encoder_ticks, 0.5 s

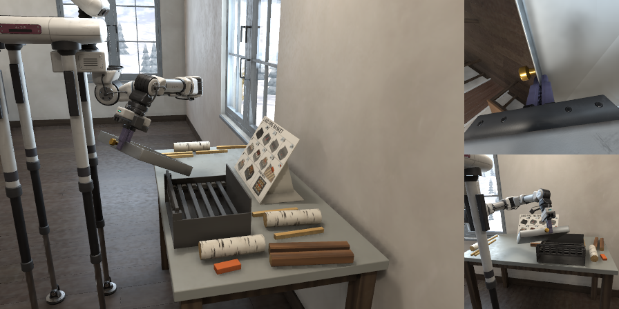R joints 13 94 79 115 71 71 112, 292 -467 1046, -42 -23 -88, 76 44 -48, 3. Torso joints 675. Base. Camera 348 -1700 1424, 24 92 -32, 97 -25 2
2198,3118,2950,3353,2855,2860,3324,3,675,0,0,2048

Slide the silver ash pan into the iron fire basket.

2406,3053,2972,3153,2808,2937,3643,0,676,0,0,2048
